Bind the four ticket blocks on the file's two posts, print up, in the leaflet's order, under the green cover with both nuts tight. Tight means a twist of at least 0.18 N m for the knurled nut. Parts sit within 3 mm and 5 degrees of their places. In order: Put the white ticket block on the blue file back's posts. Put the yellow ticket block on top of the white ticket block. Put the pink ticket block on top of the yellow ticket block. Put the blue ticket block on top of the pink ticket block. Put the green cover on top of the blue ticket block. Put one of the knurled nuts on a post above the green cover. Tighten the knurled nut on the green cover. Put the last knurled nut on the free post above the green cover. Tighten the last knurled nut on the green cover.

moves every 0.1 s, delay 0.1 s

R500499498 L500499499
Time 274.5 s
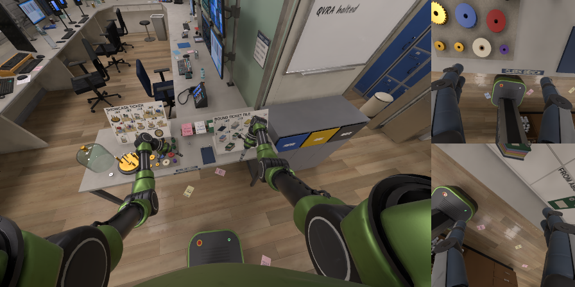C554 R549709383499600505554497584126t500425646i512574647m488574647e556633311 L421709370504600507598494521126t500575645i512426647m488426647e428646280

R500496499 L500497499
R500491499e500489503 L500491499e499491503
R500486499e500483503 L500486499e499485502
R500485498e500481503 L500485499e499483502
R500490498
hold
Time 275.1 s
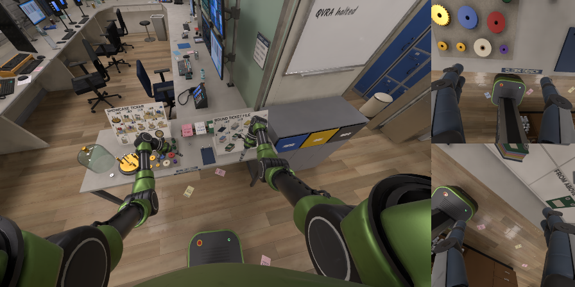C554 R549709383499600505554497584126t500425646i512574647m488574647e556633311 L421709370504600507598494521126t500575645i512426647m488426647e428646280

hold
hold
R501498501509490499500t500506500i500494500m500494500 L507501495505512501500t500494500i500506500m500506500
R502497502518480498500t500512500i500488500m500488500 L515503490510526503500t500488500i500512500m500512500
R503491501526467494500 L523507484515541506500t500488500i500512500m500512500
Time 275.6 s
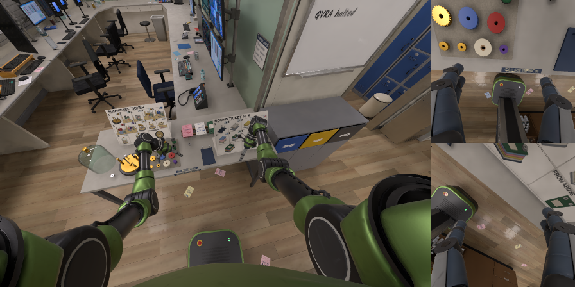C554 R549709383499600506552495585126t500426646i512572647m488572647e555633310 L421709370504600508598494519126t500574646i512427647m488427647e428646279

R504484499530458491500t500511499i500490499m500490499 L528508480518550508500t500489500i500511500m500511500
R504475496529452486500t500503500i500498500m500498500 L531509479518555511500t500497500i500502500m500502500
R505469494526449482500t500514501i500489501m500489501 L532510479518556513500t500486501i500511501m500511501
R506463492522448478500t500502500i500498500m500498500 L532510480516557516500t500498500i500501500m500501500
R507461491519448475500t500515501i500488501m500488501 L532511480515557519500t500486501i500511501m500511501
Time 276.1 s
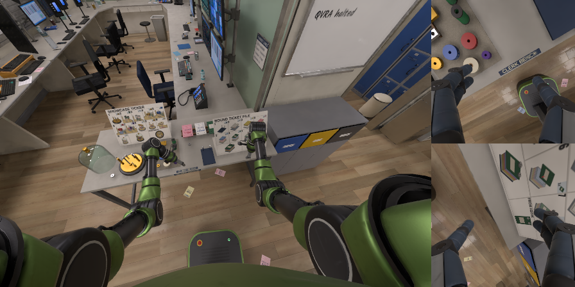C554 R551702385496590543496457590101t500441646i512559647m488559647e552648290 L432713364504596529588510454101t500559646i512441647m488441647e434651272

R508459490516448472500t500497499i500502499m500502499 L533510481513557521500t500502499i500498499m500498499
R508457489514449470500 L533510480511556523500t500503499i500499499m500499499
R508456489512449469500 L533509480508556524500i500496499m500496499
R508455489512450467500 L532508479505556525500
R508455489511450466500i500501500m500501500 L532507479501556525500
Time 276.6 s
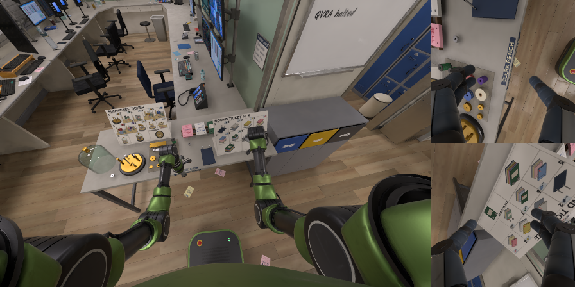C554 R554685382490580559424456548095t500444646i512556647m488556647e551654274 L445717356505591542522540411095t500556646i512444647m488444647e442654262

R508457490511452466500 L532506480498556526500
R507463491509459470500 L532505479494555526500
R506471493508469477500 L532504479492555525500
R503482496505481486500 L532502479488555524500
R501491498503491493500 L531501480486553522500
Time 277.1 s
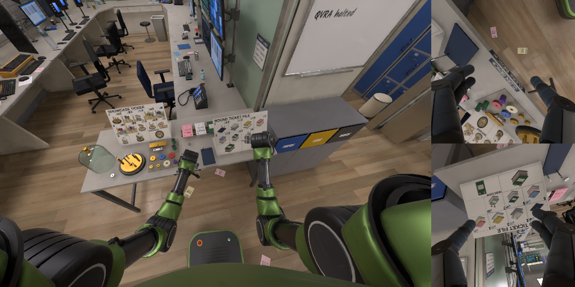C554 R557670379486578562401491489097t500443645i512557647m488557647e552657262 L457720349504593537446533423096t500557645i512444647m488444647e448655258

L527500483487546518500
L521500486489536513500
L512500490493522508500
R499499498 L505499494496511504500
hold
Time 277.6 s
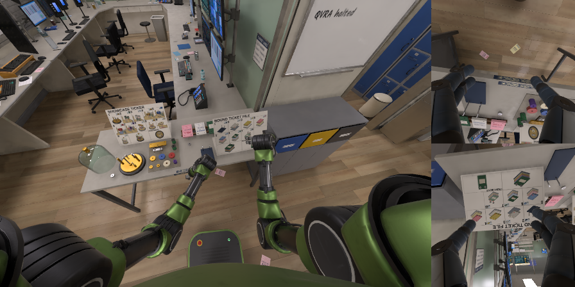C554 R557667378486577563403500477097t500443645i512557647m488557647e552657260 L469720342497598518403501474096t500557645i512444647m488444647e452655258

hold
L500500499
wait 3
R499499498
L499499498
hold
hold
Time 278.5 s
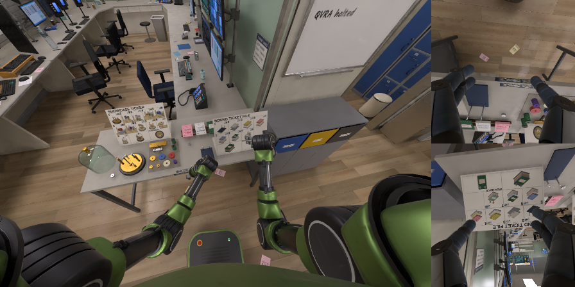C554 R557667378486577563403500478097t500443645i512557647m488557647e552657259 L469720341496598517403500478096t500557645i512444647m488444647e453655258

hold
hold
B503500500
B509500500
B516501500
B523501500
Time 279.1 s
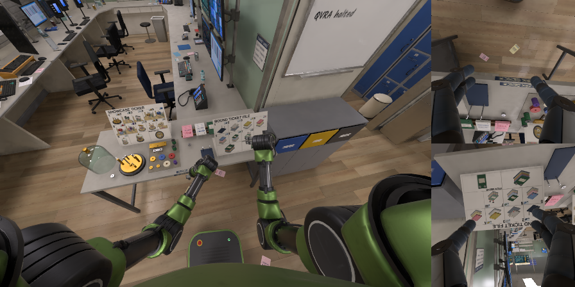C554 R557666379486576563403500478097t500443645i512557647m488557647e552657260 L469720342496598517403500478096t500557645i512444647m488444647e452655258

R499500502 B529501500
B535501500
B541501500
B546501500
B550502500
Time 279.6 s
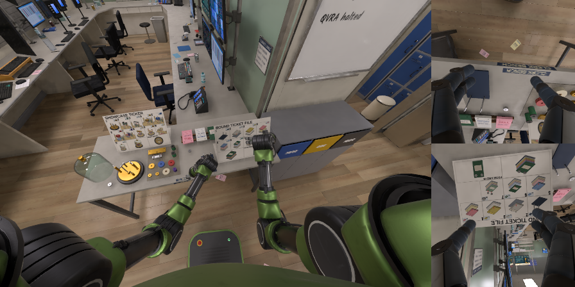C554 R557666379486577563403500478097t500443645i512557647m488557647e552657258 L469720342496598517403500478096t500557645i512444647m488444647e453655256

B553502500
B557502500
B560502500
B561502500
B562502500
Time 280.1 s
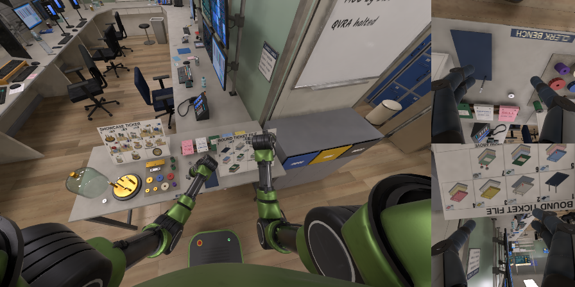C554 R557666378486577563403500478097t500443645i512557647m488557647e552657257 L469720342496598517403500478096t500557645i512444647m488444647e453655255

B562502500
B562502500
B560501500
B558501500
B555502500
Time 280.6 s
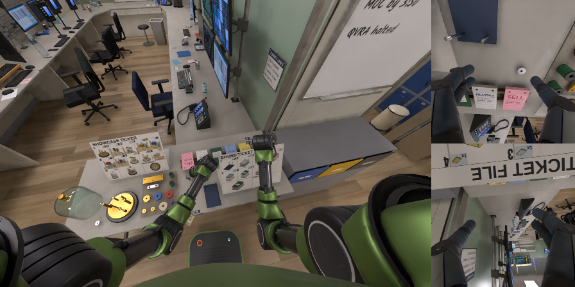C554 R557666378486577563403500478097t500443645i512557647m488557647e552657256 L469721341496598517403500478096t500557645i512444647m488444647e453655254

B551502500
B547502500
B542501500
B537501500
B531501500
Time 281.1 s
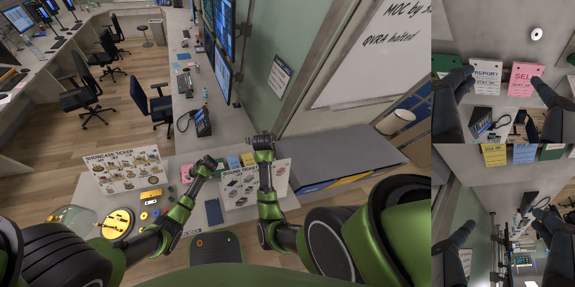C554 R557666377486577563403500478097t500443645i512557647m488557647e552657256 L469721340496599517403500478096t500557645i512444647m488444647e453655255

B525501500
B519501500
B512500500
hold
hold
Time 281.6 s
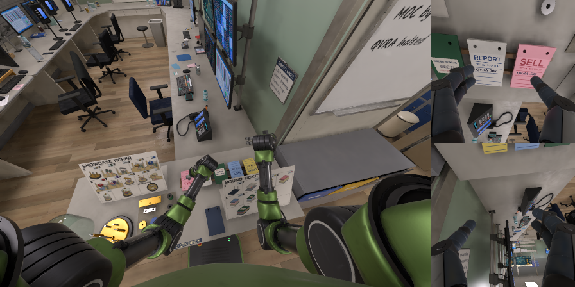C554 R557667377486577562403500478097t500443645i512557647m488557647e552657258 L469721340496599517403500478096t500557645i512444647m488444647e453655256

hold
hold
hold
hold
hold
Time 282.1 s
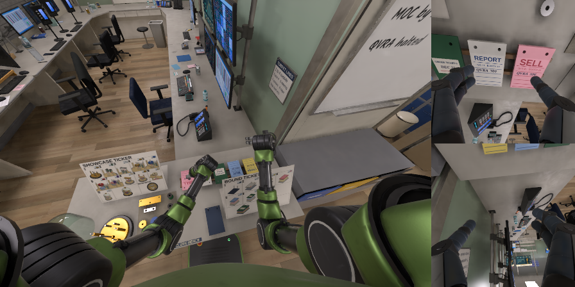C554 R557666378486577563403500478097t500443645i512557647m488557647e552657260 L469720342496598517403500478096t500557645i512444647m488444647e452655258

hold
L500499498
hold
hold
hold
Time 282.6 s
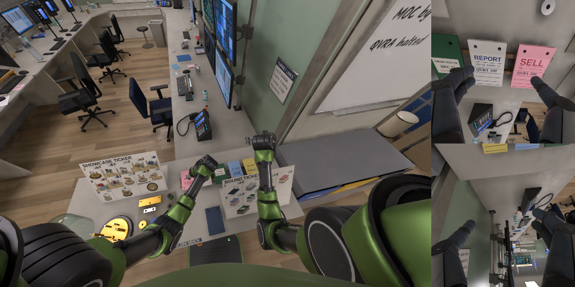C554 R557666378486577563403500478097t500443645i512557647m488557647e552657260 L469720341496598517403500478096t500557645i512444647m488444647e452655258

hold
R500510499497501499500 L505505503497500499500
R501522498494502497500 L511511507494500499500
R501538498490503495500 L518518512490500498500
R502551498487503493500 L522523515487500497500
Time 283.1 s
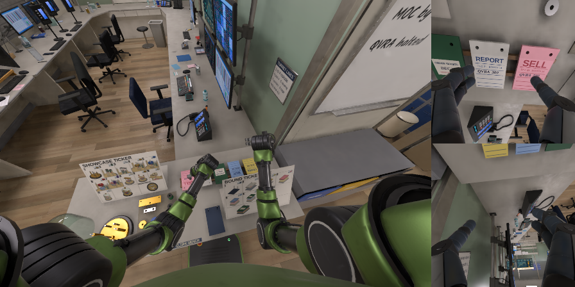C554 R557671378488579560402501479097t500443645i512557647m488557647e552657260 L471723343497599513403500478096t500557645i512444647m488444647e454654260

R503559499483503493500 L519529516486500496500
R504563498479503493500 L513532514486500496500
R504564497474502494500 L505531510
R504564495470501495500 L501527507
R504562494466500496500 L499521503
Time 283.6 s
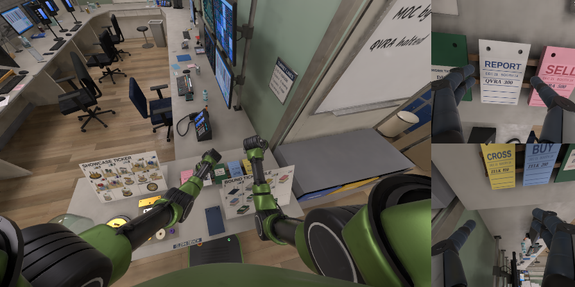C554 R559693377497592540402505482097t500443645i512557647m488557647e550656266 L477734348501600496403500478096t500557645i512444647m488444647e462644280

R505560492464500497500 L499514502
R505556489465499497500 L499507500500500500500
R504552487469498497500
R503541486477498497500 L499500499
R502530488486498498500
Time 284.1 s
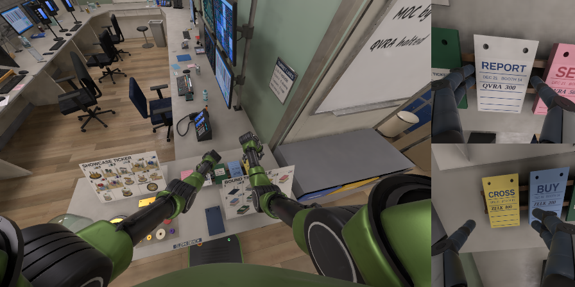C554 R561719373502600493402501479097t500443645i512557647m488557647e549649288 L477740349501600495403500478096t500557645i512444647m488444647e465640287

R501516491493499499500
hold
hold
hold
hold
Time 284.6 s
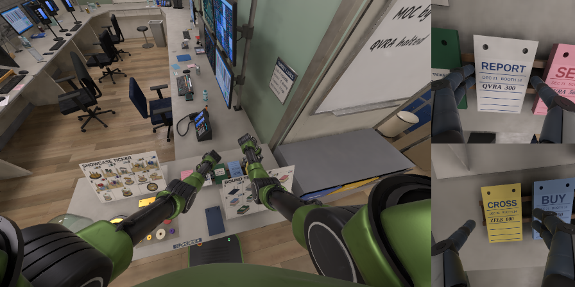C554 R562726370504598480402500478097t500443645i512557647m488557647e548645295 L477740349501600495403500478096t500557645i512444647m488444647e465640287

hold
hold
hold
L498498498
hold
hold
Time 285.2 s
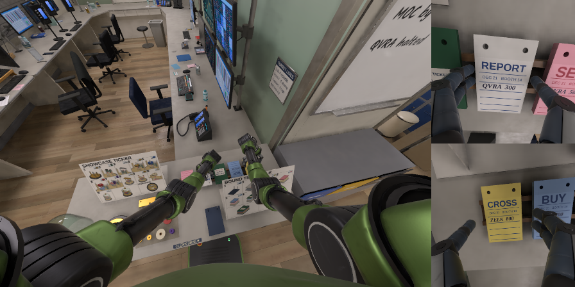C554 R562727370504598480402500478097t500443645i512557647m488557647e548645294 L477740349501600495403500478096t500557645i512444647m488444647e465640287

L499499499
hold
hold
hold
Lt500495500i500505500m500505500
hold
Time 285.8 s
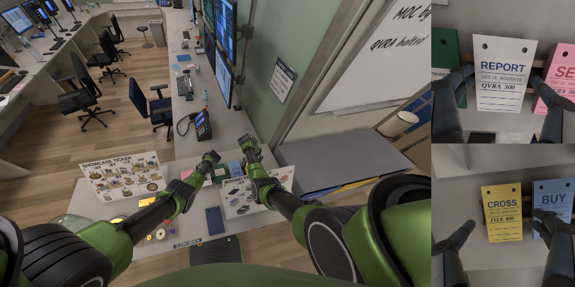C554 R562727370504598480402500478097t500443645i512557647m488557647e548645295 L477740349501600495403500478096t500557645i512444647m488444647e464640287

Lt500495500i500505500m500505500
Lt500495500i500505500m500505500
Lt500495500i500505500m500505500
Lt500499500i500501500m500501500
Lt500491500i500506500m500506500
Lt500482499i500513500m500513500
Lt500475498i500519500m500519500
Lt500477498
L499495498t500476497i500521499m500521499
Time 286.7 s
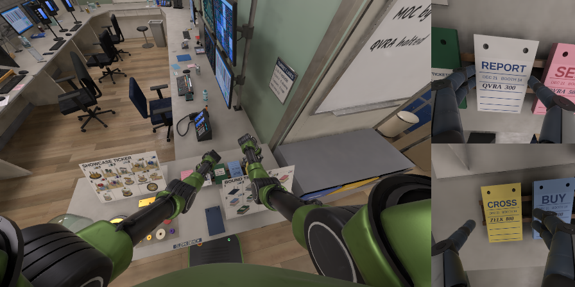C554 R562727370504598480402500478097t500443645i512557647m488557647e548645295 L477740349501600495403500478082t500549645i512450646m488450646e464640287

L499488498501498500500
L499483493504491498500
L499481486509478496500
L498484477512467493500
R499499498 L498486472514460490500
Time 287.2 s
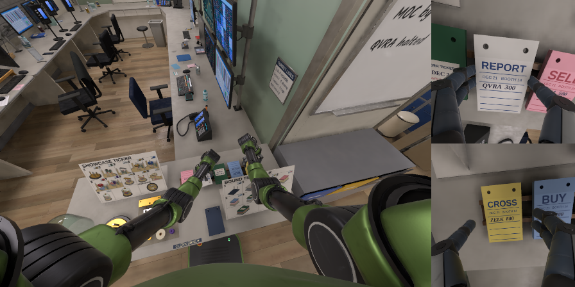C554 R562727370504598480402500478097t500443645i512557647m488557647e548645294 L477736347503600499405502469082t500549645i512450647m488450647e461645280

L497488469514457488500
L498489468513455486500
L498488467511454485500
L499486466508454484500
L501484464504454483500
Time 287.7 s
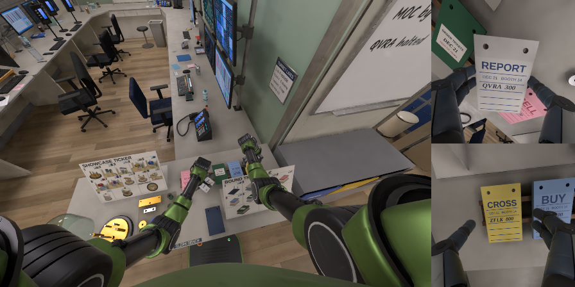C554 R562727370504598480402500478097t500443645i512557647m488557647e549645295 L477730335513596526447528420082t500549645i512450647m488450647e451655257

L502482462501454483500
L504481461498454483500
L505480460495454484500
L506481459493454485500
L507483458491453486500
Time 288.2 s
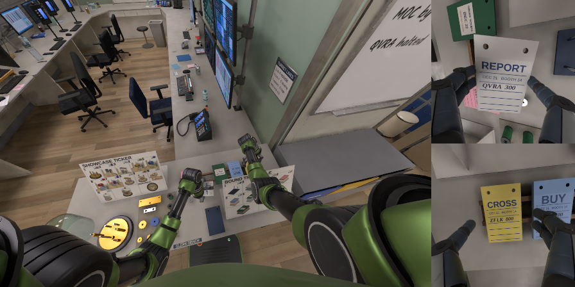C554 R562727370504598480402500478097t500443645i512557647m488557647e549645295 L478724322514593535507534406082t500549645i512450647m488450647e443658237

L508487457491453488500
L510490456490453489500
L510495455490453491500
L511500454491452492500
L512504454491452493500
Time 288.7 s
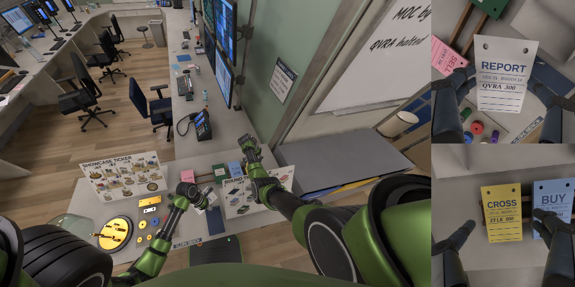C554 R562727370504598480402500478097t500443645i512557647m488557647e549645295 L482719303506595530574516435082t500549645i512450647m488450647e436656219

L512507453491452493500
L512508453491453494500
L511509454491453494500
L510509458492458495500
L507508465493465495500
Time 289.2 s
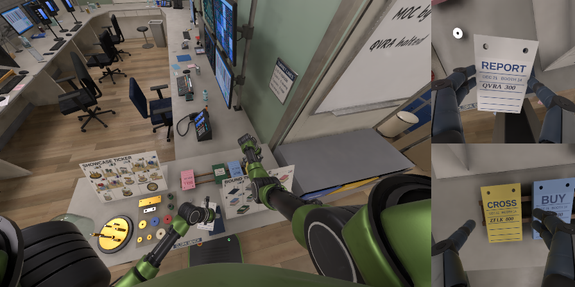C554 R562727370504598480402500478097t500443645i512557647m488557647e549645296 L487722285497598518600504495082t500549645i512450647m488450647e423651207

L505506475495475496500
L503503486
hold
hold
hold
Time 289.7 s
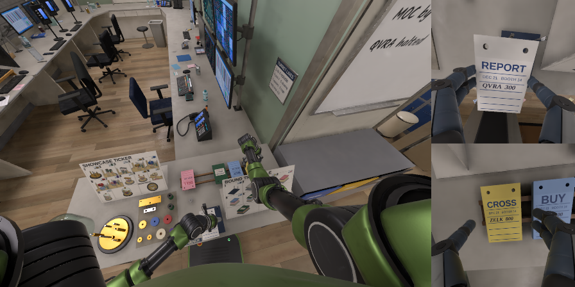C554 R562727370504598480402500478097t500443645i512557647m488557647e549645296 L489724277497599512597500523082t500549645i512450647m488450647e413649208

hold
hold
hold
L501499499
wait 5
L500500499
hold
hold
L506499504499500499500
L511499510497499499500
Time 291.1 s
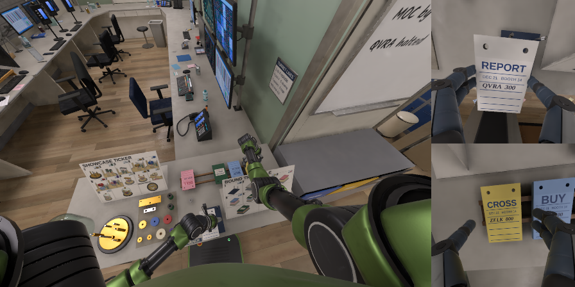C554 R562727370504598480402500478097t500443645i512557647m488557647e549645296 L489724277497599512597500522082t500549645i512450647m488450647e413649208

L517499516495499499500
L519499518495499499500
L518500516495499499500
L514501512
L508502506
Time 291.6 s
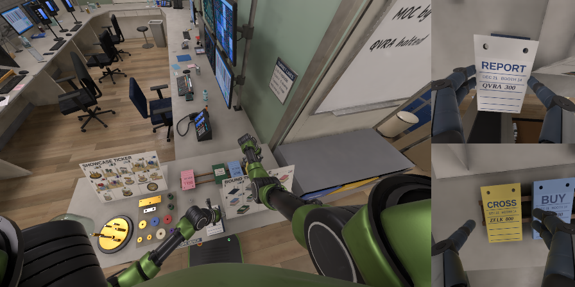C554 R562727370504598480402500478097t500443645i512557647m488557647e549645296 L495724282499600506597500524082t500549645i512450647m488450647e420652213

L503501502
hold
hold
L500501499
L500502499
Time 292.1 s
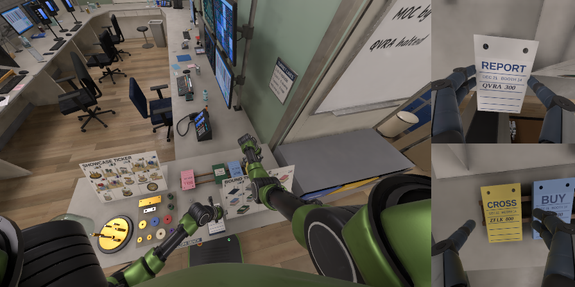C554 R562727370504598480402500478097t500443645i512557647m488557647e549645296 L497725284499600505597500524082t500549645i512450647m488450647e423653215

L500505499
L500506499
hold
L500502499
hold
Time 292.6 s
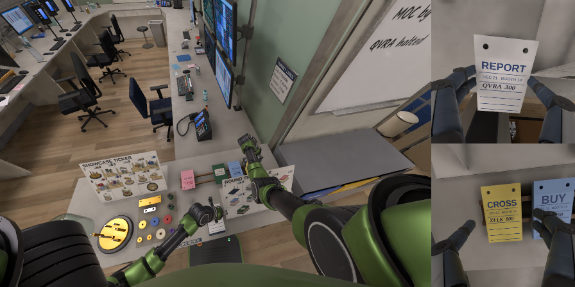C554 R562727370504598480402500478097t500443645i512557647m488557647e549645295 L497727284499600505597500524082t500549645i512450647m488450647e423654215

hold
L500501499
L500504498
L500507498
L500510498
L500514499
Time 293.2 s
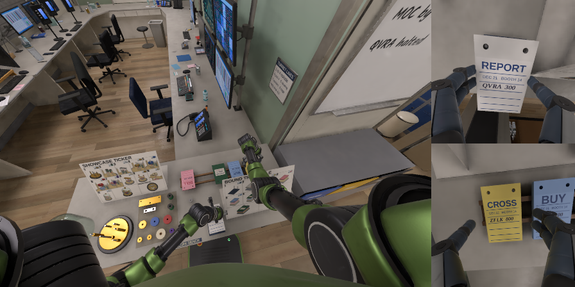C554 R562727370504598480402500478097t500443645i512557647m488557647e549645296 L497728284499600505597500524082t500549645i512450647m488450647e423654215

L500518499
L499520499
L497520498
L494518498
L491516497
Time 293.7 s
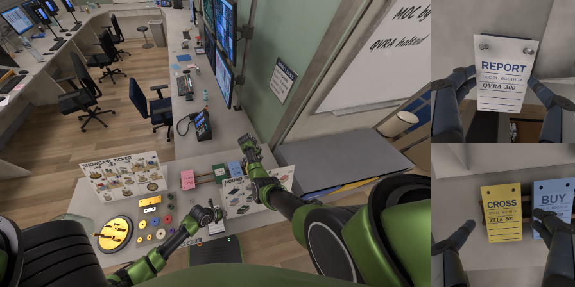C554 R562727370504598480402500478097t500443645i512557647m488557647e549645295 L497735284499600505597500524082t500549645i512450647m488450647e424654217

L488513496
L487511495
L486509495
L487507496
L489504496
